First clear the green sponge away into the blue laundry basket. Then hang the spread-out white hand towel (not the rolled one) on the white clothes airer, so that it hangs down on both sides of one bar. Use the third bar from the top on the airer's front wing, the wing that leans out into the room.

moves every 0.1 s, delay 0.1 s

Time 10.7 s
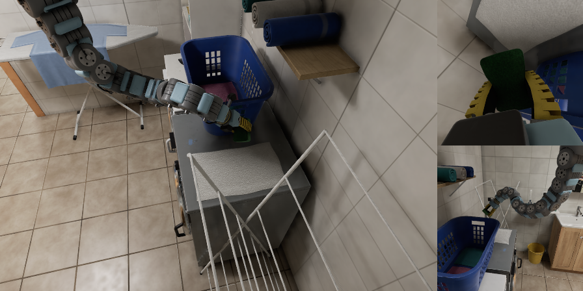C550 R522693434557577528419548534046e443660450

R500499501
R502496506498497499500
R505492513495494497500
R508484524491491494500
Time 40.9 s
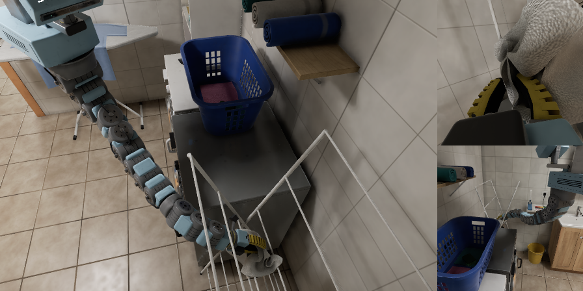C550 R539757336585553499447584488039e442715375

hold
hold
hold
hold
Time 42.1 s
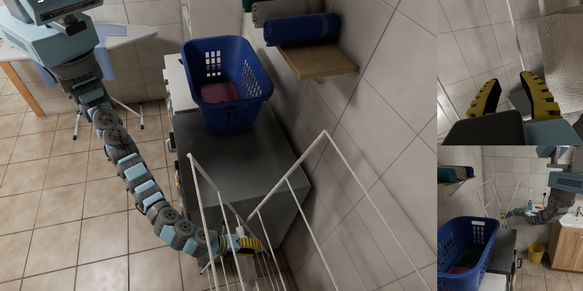C550 R531744330592539506462592492039e434715369

R456482489504491498505
R451488489504491499500
R449491488504492500526
R450494489504494500500
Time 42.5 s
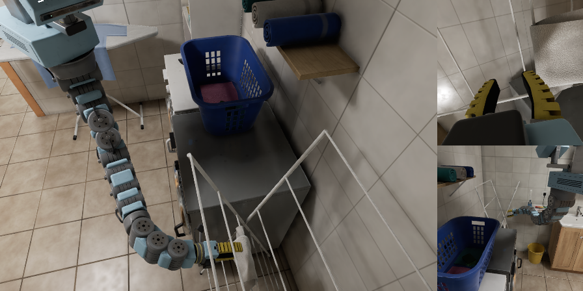C550 R509736325591536519465593492057e415714358

R450495488504495499527
R450496487503497499500
R453496487503498498514
R462497491503498497500
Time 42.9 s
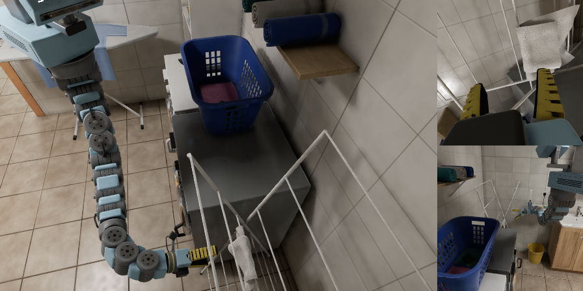C550 R487735320591533524467594496091e399715353

R472497494502499498500
R485497496
R495499498
hold
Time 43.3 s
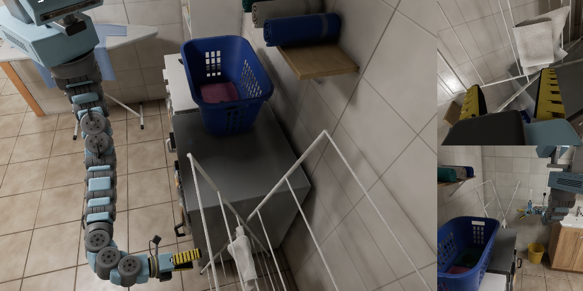C550 R479734318592531525469595497092e393716352

R500500500
hold
hold
hold
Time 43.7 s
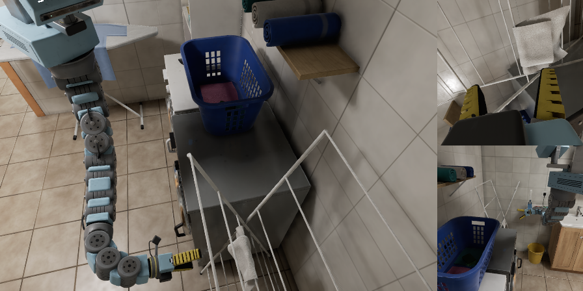C550 R479734318592531526469595497092e394716352

hold
hold
hold
hold
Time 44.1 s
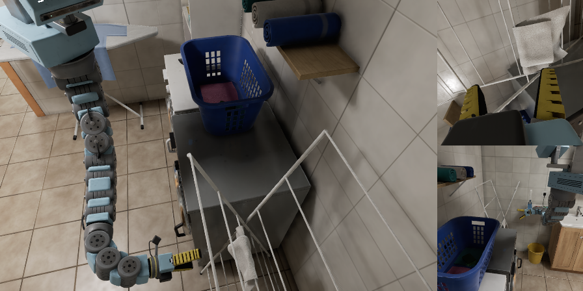C550 R479734318592531526469595497092e394716352

hold
hold
hold
hold
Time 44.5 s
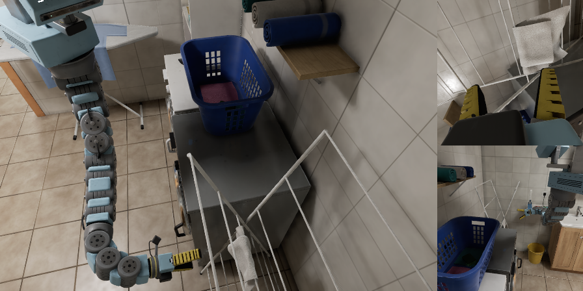C550 R479734318592531526469595497092e394716352

done
